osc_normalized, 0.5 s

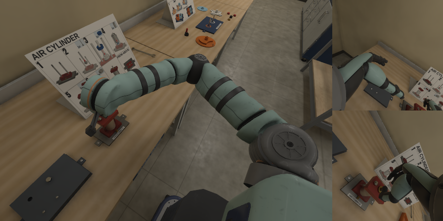R 564 -134 160, 1 -21 -98, 100 3 0, 12, tips 14 22 90, 14 57 91, 5 36 62. L 481 154 353, 52 -74 -43, -70 -66 28, 81, tips 13 10 103, 18 -89 104, 3 -89 105. Base. Camera 255 17 596, 24 -54 -81, -85 -52 10

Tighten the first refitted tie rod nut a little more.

[-0.393, -0.288, 0.286, 0.176, -0.250, 0.020, 0.36, -0.012, -0.056, 0.003, -0.008, 0.070, 0.000, 0.000, 0.000, 0.000, -0.002, -0.002, 0.001, 0.000, 0.000, 0.000, -1.00, 0.000, 0.000, 0.000, 0.000, 0.000, 0.000, 0.000, 0.000, 0.000, 0.000, 0.000, 0.000]
